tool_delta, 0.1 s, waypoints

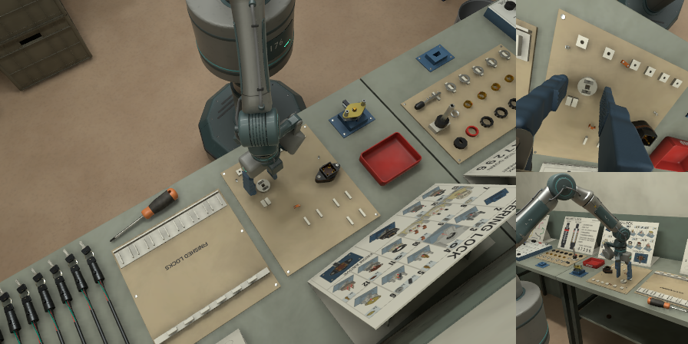R -17 922 432, 6 100 6, 80 -8 60, 54. Camera 964, -5 90 43, 100 5 0

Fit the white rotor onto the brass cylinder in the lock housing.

R500499499500500500496
